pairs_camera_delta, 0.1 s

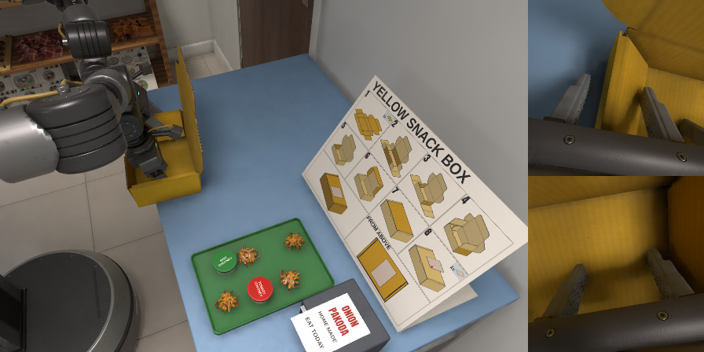R -247 -3 928, 21 56 80, 38 71 -59, 69. L -274 -145 1006, 56 45 69, 30 67 -68, 58. Base. Camera 1528, 0 -64 -77

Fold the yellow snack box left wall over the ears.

R: position x=-1 y=+7 z=+5 rotation rx=-0.2 ry=-0.6 rz=-0.1 | L: position x=-1 y=+1 z=+11 rotation rx=+4.6 ry=-1.6 rz=+0.9 grip=-1 | base forward=+0 left=+0 turn_left=+0.0
